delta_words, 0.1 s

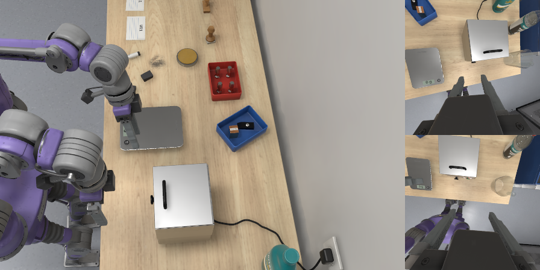R -180 859 288, 0 100 0, 9 0 -100, 80. L -135 959 500, 17 95 -27, 6 -28 -96, 40. Camera 1272, 4 88 47, 100 -4 0

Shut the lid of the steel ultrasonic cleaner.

L left 2 up 2 tipaway 0
